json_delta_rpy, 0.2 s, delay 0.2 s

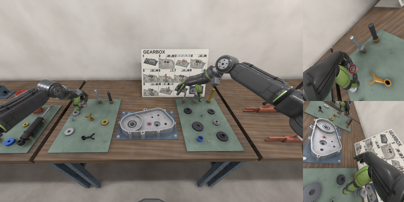R 585 -195 122, 0 0 -100, 49 87 0, 96, tips 15 -12 123, 21 106 124, 4 106 125, -13 107 122, -28 104 102. L 601 391 35, -3 0 -100, -100 9 3, 18, tips 17 -24 107, 17 -69 107, 6 -45 64, -10 -42 57, -21 -41 52. Base. Head 0 43. Camera 107 1 537, 73 0 -68, 0 -100 0

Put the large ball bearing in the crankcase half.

{"right": {"position": {"x": -0.3, "y": 0.4, "z": 0.2}}, "left": {"position": {"x": -20.4, "y": -15.6, "z": 13.7}, "rotation": {"roll": 0.1, "pitch": -0.2, "yaw": -2.5}, "grip": 0.03}}
